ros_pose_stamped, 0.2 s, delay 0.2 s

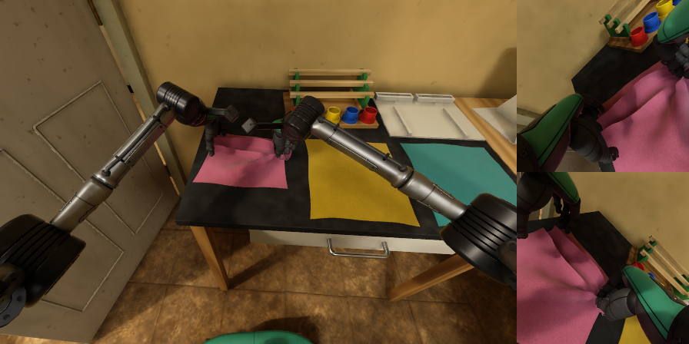R 593 -87 826, 1 0 -100, 100 8 1, 0, tips 16 42 123, 17 54 126, 3 46 125, -13 47 122, -28 49 109. L 637 86 835, 0 0 -100, -96 28 0, 73, tips 15 -3 124, 21 -90 125, 4 -91 125, -12 -91 121, -28 -93 108. Base. Head -3 42. Camera 142 -4 1279, 64 -4 -76, -5 -100 1
right_pose: {position: {x: 0.5928, y: -0.0873, z: 0.8263}, orientation: {x: 0.679, y: 0.734, z: 0.002, w: 0.003}}
right_gripper: {position: 0.0000}
right_thumb: {thumb_x: 0.0164, thumb_y: 0.0418, thumb_z: 0.1225}
right_index: {index_x: 0.0169, index_y: 0.0541, index_z: 0.1255}
right_middle: {middle_x: 0.0026, middle_y: 0.0456, middle_z: 0.1248}
right_ring: {ring_x: -0.0126, ring_y: 0.0469, ring_z: 0.1216}
right_little: {little_x: -0.0279, little_y: 0.0489, little_z: 0.1093}
left_pose: {position: {x: 0.6371, y: 0.0863, z: 0.8349}, orientation: {x: -0.601, y: 0.799, z: 0.001, w: 0.001}}
left_gripper: {position: 0.0730}
left_thumb: {thumb_x: 0.0152, thumb_y: -0.0026, thumb_z: 0.1241}
left_index: {index_x: 0.0206, index_y: -0.0904, index_z: 0.1252}
left_middle: {middle_x: 0.0037, middle_y: -0.0908, middle_z: 0.1247}
left_ring: {ring_x: -0.0122, ring_y: -0.0910, ring_z: 0.1213}
left_little: {little_x: -0.0278, little_y: -0.0926, little_z: 0.1079}
base: {forward: 0.0000, left: 0.0000, turn_left: 0.000}
head: {pan: -0.052, tilt: 0.733}

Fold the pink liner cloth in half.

right_pose: {position: {x: 0.5928, y: -0.0874, z: 0.8258}, orientation: {x: 0.679, y: 0.734, z: 0.002, w: 0.003}}
right_thumb: {thumb_x: 0.0188, thumb_y: 0.0641, thumb_z: 0.1118}
right_index: {index_x: 0.0200, index_y: 0.0376, index_z: 0.1182}
right_middle: {middle_x: 0.0046, middle_y: 0.0384, middle_z: 0.1207}
right_little: {little_x: -0.0278, little_y: 0.0488, little_z: 0.1093}
left_pose: {position: {x: 0.6367, y: 0.0840, z: 0.8288}, orientation: {x: -0.594, y: 0.804, z: -0.005, w: 0.001}}
left_gripper: {position: 0.0578}
left_thumb: {thumb_x: 0.0153, thumb_y: -0.0107, thumb_z: 0.1242}
left_index: {index_x: 0.0206, index_y: -0.0834, index_z: 0.1252}
left_middle: {middle_x: 0.0037, middle_y: -0.0838, middle_z: 0.1248}
left_ring: {ring_x: -0.0122, ring_y: -0.0834, ring_z: 0.1213}
left_little: {little_x: -0.0277, little_y: -0.0826, little_z: 0.1090}
